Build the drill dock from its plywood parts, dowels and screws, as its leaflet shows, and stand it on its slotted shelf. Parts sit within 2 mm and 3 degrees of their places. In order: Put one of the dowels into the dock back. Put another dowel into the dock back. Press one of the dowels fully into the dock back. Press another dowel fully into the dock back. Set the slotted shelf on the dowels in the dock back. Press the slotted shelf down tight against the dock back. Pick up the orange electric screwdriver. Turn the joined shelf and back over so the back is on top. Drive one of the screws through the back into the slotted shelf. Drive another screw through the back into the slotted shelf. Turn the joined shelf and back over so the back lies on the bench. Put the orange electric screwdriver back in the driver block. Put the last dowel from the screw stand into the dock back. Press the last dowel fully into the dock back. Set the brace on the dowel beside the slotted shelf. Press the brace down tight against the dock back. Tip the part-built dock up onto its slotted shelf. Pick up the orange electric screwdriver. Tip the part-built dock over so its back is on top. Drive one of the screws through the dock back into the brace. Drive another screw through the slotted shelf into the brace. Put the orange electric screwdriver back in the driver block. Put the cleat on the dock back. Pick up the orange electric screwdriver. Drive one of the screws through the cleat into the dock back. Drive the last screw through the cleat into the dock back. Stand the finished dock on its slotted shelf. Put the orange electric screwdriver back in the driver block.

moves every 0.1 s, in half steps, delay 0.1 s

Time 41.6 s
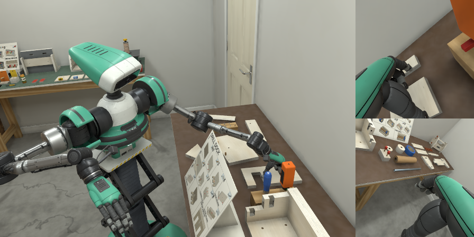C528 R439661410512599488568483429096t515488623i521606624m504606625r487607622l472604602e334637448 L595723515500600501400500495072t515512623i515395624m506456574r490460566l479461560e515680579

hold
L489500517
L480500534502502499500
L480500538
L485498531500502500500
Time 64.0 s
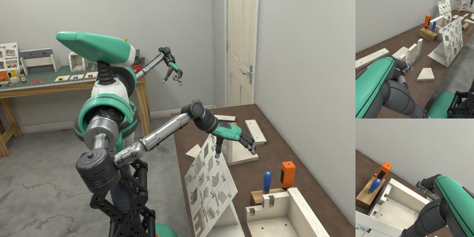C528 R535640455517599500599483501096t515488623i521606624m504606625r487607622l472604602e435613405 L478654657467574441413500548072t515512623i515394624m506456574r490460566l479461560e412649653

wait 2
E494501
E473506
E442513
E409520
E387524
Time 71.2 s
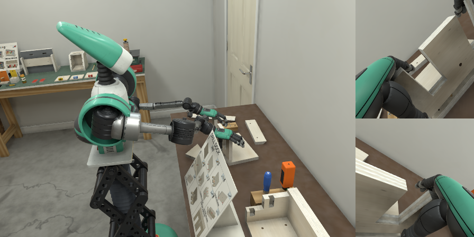C528 R552711562533594495593466484096t515488623i521606624m504606625r487607622l472604602e491641493 L538712613534594495407534515096t515512623i521398625m504394625r488393622l472395602e417675632

R500518500e492518503 L499522497i500495498
R498518499e492514503 L496520498
R498522499 L496524500i500495498
R500524500 L497526503i500495498
R500528500 L497530503i500495498
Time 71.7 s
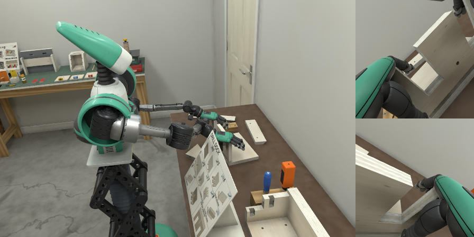C528 R553714562534594495593466484096t515488623i521606624m504606625r487607622l472604602e489645493 L539715612534594495407534515096t515512623i521396625m504394625r488393622l472395602e417676630

R500532500 L497532503
R500536500 L498536506
R500538500 L498538506
R500540500 L496542505
R505504504 L505504504
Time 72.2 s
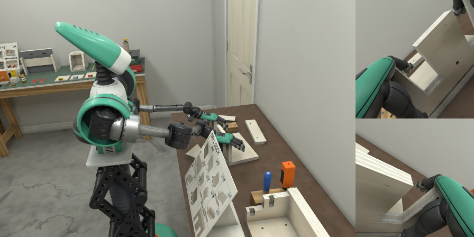C528 R553716562534594496592466484096t515488623i521606624m504606625r487607622l472604602e489646495 L539717612534594495407535515096t515512623i521394624m504394625r488393622l472395602e418676630

hold
R507504503501500498500
R500502500501500498500 Li500498499
R498502499 L497502501
hold
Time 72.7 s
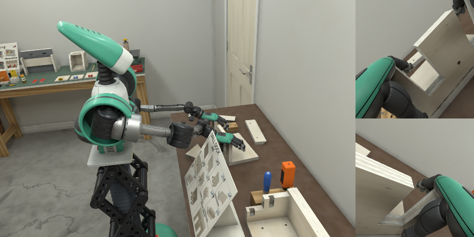C528 R554716563534594496593466484096t515488623i521606624m504606625r487607622l472604602e489645494 L539717612533594495407534515096t515512623i521394624m504394625r488393622l472395602e418676630

hold
hold
hold
hold
hold
Li500496498
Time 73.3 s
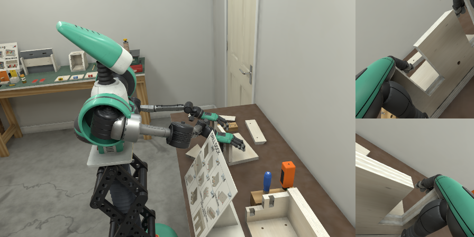C528 R553716563534594495593466484096t515488623i521606624m504606625r487607622l472604602e489645495 L540717612533594495407534515096t515512623i521394624m504394625r488393622l472395602e418676630

hold
hold
hold
hold
Li501495497
Li501494497
hold
Li500495497
hold
hold
Li500495497
hold
hold
hold
Li500496498
hold
Li501497498
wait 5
Li500497498
hold
Re502494505
R500504500e506476511
Re509464519 Li500496498
Re508460521
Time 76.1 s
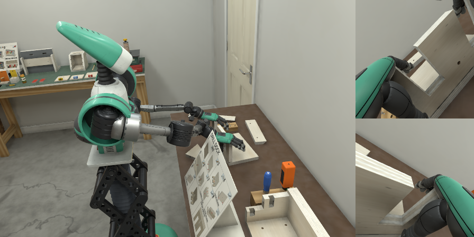C528 R553716563534594495593466484096t515488623i521606624m504606625r487607622l472604602e489643496 L540717612533594495407534515096t515512623i521393624m504394625r488393622l472395602e418676630

R501504498e507460525
Re503464523
hold
hold
Li500495497
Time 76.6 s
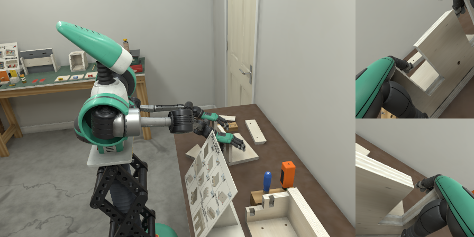C528 R553716563534594496592465484096t515488623i521606624m504606625r487607622l472604602e491634501 L539717612533594495407534515096t515512623i521393624m504394625r488393622l472395602e418676630

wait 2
R501510498 L499510502i500496498
R501516498 L500516500
R499522497e494522498 L498520499
R498526499e493530495 L497526501i500497498
R500532500e492530499 L499532502i500497498
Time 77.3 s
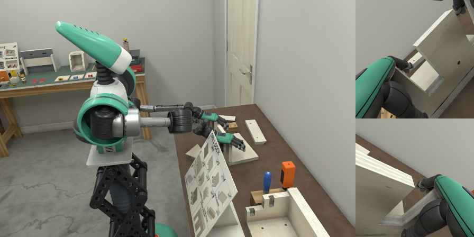C528 R553716563535594496592465484096t515488623i521606624m504606625r487607622l472604602e490635501 L540717612534594495407535515096t515512623i521392623m504394625r488393622l472395602e418676630

R500536500e491528501 L499536502
R498538499e492530499 L497538501
R500540500e490530498 L497540501
R500542500e489530500 L499544502
R507506503e500498500 L507506503499500502500
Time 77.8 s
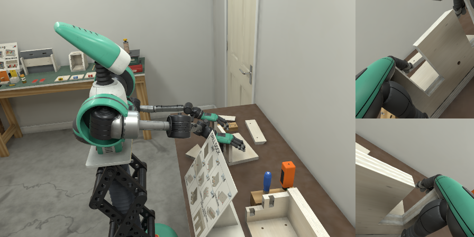C528 R553717563534594496592465483096t515488623i521606624m504606625r487607622l472604602e490639499 L540718612535594495408535515096t515512623i521392623m504394625r488393622l472395602e419676630

hold
R509508504
Li500499499
Li500501500
hold
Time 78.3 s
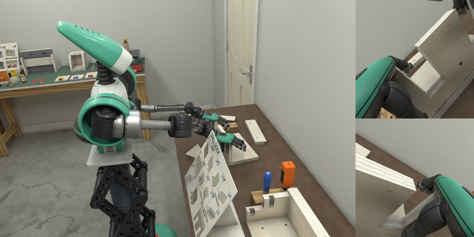C528 R554717563534594496593466484096t515488623i521606624m504606625r487607622l472604602e490638499 L541718613534594495407535515096t515512623i521393624m504394625r488393622l472395602e419676630

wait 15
R500506500
hold
hold
hold
hold
hold
R494506499 L496506500500500500500
R490504498e500508489 L490506498
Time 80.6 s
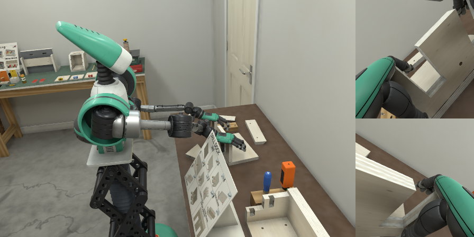C528 R554717563534594495592466484096t515488623i521606624m504606625r487607622l472604602e490638499 L540718613534594495408535515096t515512623i521398625m504394625r488393622l472395602e419676630

R492508499e498516490 L492512499
R494512499e495518496 L496522500
Re496514498 L497530501
L497536501
L497542501i501495498
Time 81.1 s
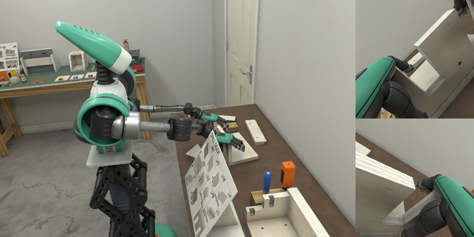C528 R553717563534594495593466484096t515488623i521606624m504606625r487607622l472604602e490640498 L540718612536593495408536515096t515512623i521398625m504394625r488393622l472395602e418676630

L496544500i501494498
L496544500i501494498
R502514501 Li500495498
R502518501 L496534500
R502522501e494518499 L494526499
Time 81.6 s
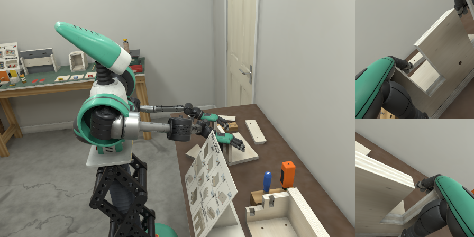C528 R553717563534594495593466484096t515488623i521606624m504606625r487607622l472604602e490641498 L540718612536593495408536515096t515512623i521393624m504394625r488393622l472395602e418676630

R502528501e492526499 L496518498
R500534500e488528502 L498514499
R498538499e488528503 L498512499
R506502502e500498500 L506504502500500500500i500498499
L506504502
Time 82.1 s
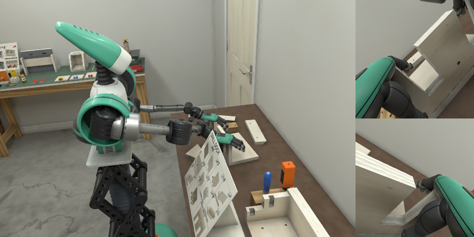C528 R553717563534594496593466483096t515488623i521606624m504606625r487607622l472604602e489644497 L539718612534594495407534515096t515512623i521394624m504394625r488393622l472395602e418676630

R506506502
hold
hold
hold
Li501496498
hold
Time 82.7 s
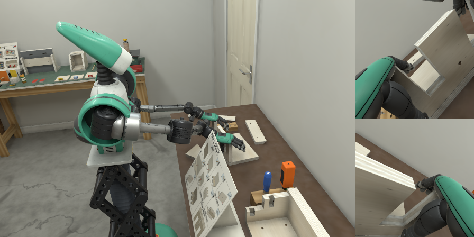C528 R554717563534594495593466484096t515488623i521606624m504606625r487607622l472604602e489643497 L540718612534594495407534515096t515512623i521395625m504394625r488393622l472395602e418676630

hold
Li500495498
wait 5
Li500498499
hold
Li500499499
hold
Li500497498
Li500495497
Li500494497
Li500494497
Li500494497
Li500494497
hold
hold
L500514500
R499506502e496512498 L500522500
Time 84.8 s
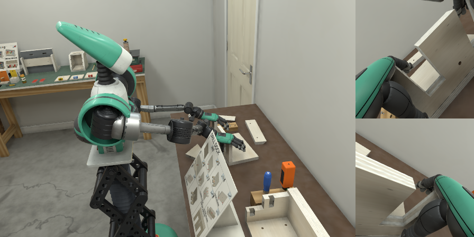C528 R554717563534594495593466484096t515488623i521606624m504606625r487607622l472604602e489643497 L540718612534594495407534515096t515512623i521392623m504394625r488393622l472395602e418676630

R499508502e494516498 L499530502i501496497
Re494514498 L499536502
L497540501
L497544501
R504510502
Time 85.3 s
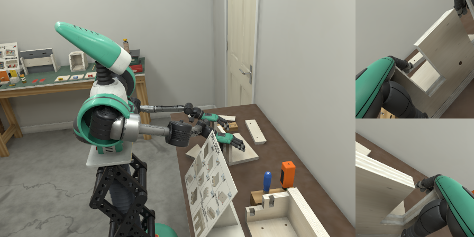C528 R553717563534594496593466484096t515488623i521606624m504606625r487607622l472604602e488645496 L540718613536593495408536515096t515512623i521392623m504394625r488393622l472395602e419676630

hold
R504514502 L497534501
R504518502e494516499 L497526501
R502524501 L498516499
R502528501500500500500 L498508499
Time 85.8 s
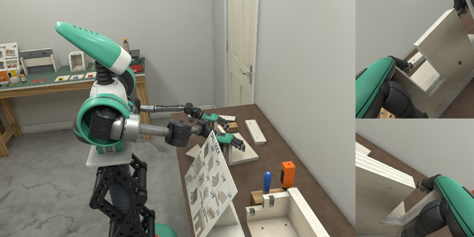C528 R554717563534594495592466484096t515488623i521606624m504606625r487607622l472604602e488646496 L540718613535594495408535515096t515512623i521392623m504394625r488393622l472395602e419676630

R503532499 L500508500
R500532500 L502508501
R500532500
hold
R506504502500500500500 L506504502500500500500i500497498
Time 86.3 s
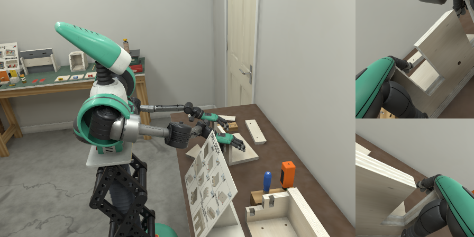C528 R554717563535594496592465483096t515488623i521606624m504606625r487607622l472604602e488646496 L540718612534594495407534515096t515512623i521392623m504394625r488393622l472395602e419676630

Li500497498
hold
Li500499499
Li500501500
hold
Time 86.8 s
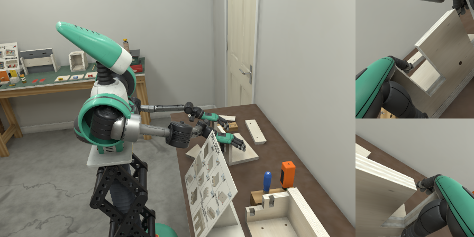C528 R554717564535594496592465483096t515488623i521606624m504606625r487607622l472604602e488646496 L540718613534594495407534515096t515512623i521394624m504394625r488393622l472395602e419676630

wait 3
Li500495498
hold
Li500494498
Li500494498
Li500497499
hold
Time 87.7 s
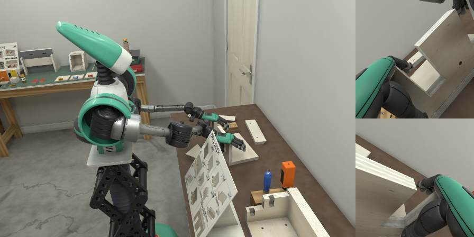C528 R554717564535594496592465483096t515488623i521606624m504606625r487607622l472604602e488646496 L540718613534594495407534515096t515512623i521393624m504394625r488393622l472395602e419676630

Li500502501
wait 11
L502512501
R502508501 L502522501
R502510501 L499528502499500502500
L499536502
R502510501 L499540502
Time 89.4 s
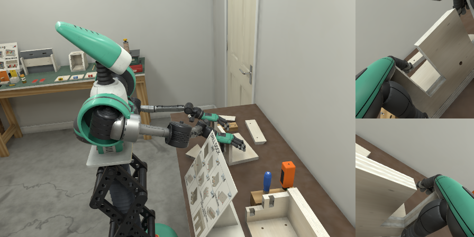C528 R554717564535594496592465483096t515488623i521606624m504606625r487607622l472604602e488646497 L540718613535594495408535515096t515512623i521394624m504394625r488393622l472395602e419676630

L497544501
hold
L497542501
R504514502 L497534501
R504518502 L497526501
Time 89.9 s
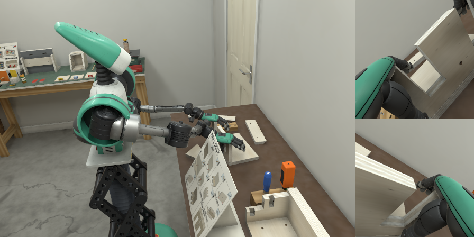C528 R554717564535594496592465484096t515488623i521606624m504606625r487607622l472604602e488646497 L540718613535593495408536515096t515512623i521394624m504394625r488393622l472395602e419676630

R504522502 L500516500i501500500
R502526501 L500508500
R502530501 L502506501
hold
R500530500
R506504502 L506504502
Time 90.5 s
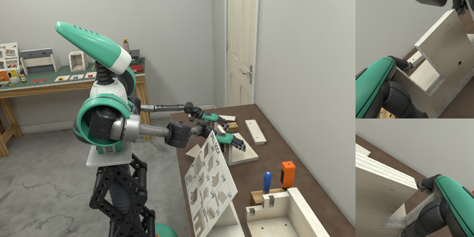C528 R554717564535593496592464483096t515488623i521606624m504606625r487607622l472604602e488646497 L540718613533594494407534515096t515512623i522394624m504394625r488393622l472395602e419676630

L506504502499500502500i499500500
hold
hold
hold
hold
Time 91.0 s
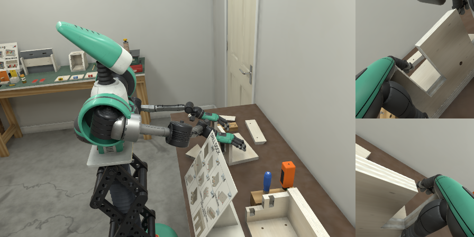C528 R555717564535594496592465483096t515488623i521606624m504606625r487607622l472604602e488646497 L540718613533594494407533515096t515512623i521394624m504394625r488393622l472395602e419676630

R502506501500500500500 L502504501
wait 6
L502512501
R500508500 L502522501
L500528500
R502510501 L499536502
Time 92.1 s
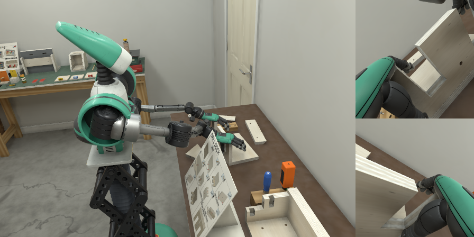C528 R555717564535593496592464483096t515488623i521606624m504606625r487607622l472604602e488646497 L541718613534594494407534515096t515512623i521394624m504394625r488393622l472395602e419676630

L499540502
L499544502
hold
L497542501
R504514502 L497534501
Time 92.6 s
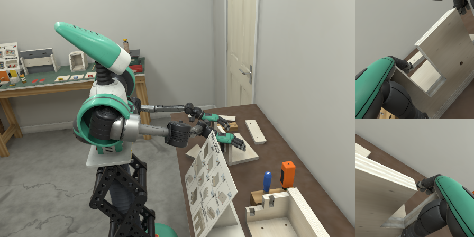C528 R554717564535594496592465484096t515488623i521606624m504606625r487607622l472604602e488646498 L541719613535594494408535514096t515512623i521394624m504394625r488393622l472395602e420676630

R504518502 L497526501
R504522502 L500516500
R502526501 L500508500
R502530501 L502506501
R502532501
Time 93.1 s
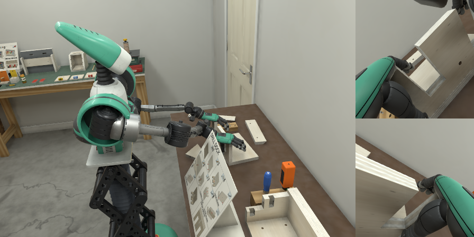C528 R555717564536593496592464483096t515488623i521606624m504606625r487607622l472604602e488646498 L540718613532594494407533515096t515512623i521394624m504394625r488393622l472395602e420675630

L504508502
R502530501
R502524501
R500518500
R502512501 L504506502
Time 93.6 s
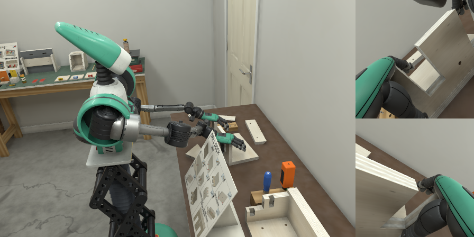C528 R555717564535593496592465483096t515488623i521606624m504606625r487607622l472604602e488646498 L540718613533594494407533515096t515512623i521394624m504394625r488393622l472395602e419675630

R502508501 L504506502
hold
hold
hold
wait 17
R502490501 L502488501
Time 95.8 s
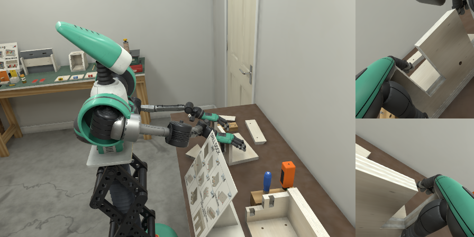C528 R555717564535593496592465483096t515488623i521606624m504606625r487607622l472604602e488646497 L540718613533594494407534515096t515512623i521394624m504394625r488393622l472395602e419676630

R502468501e509492484 L502464501
R503438499e515484476 L502436501
R501418498e521460476 L500418500
R501410498e526434485 L498412499
R501420498e523426492 L498420499
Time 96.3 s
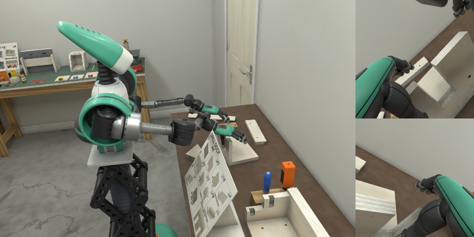C528 R555703564535594496592465483096t515488623i521606624m504606625r487607622l472604602e491641493 L541704613533594494407533515096t515512623i521394624m504394625r488393622l472395602e419674633

R501440498e516438498 L500440500
R502460501 L502460501
R502480501 L502480501
L501492498
hold
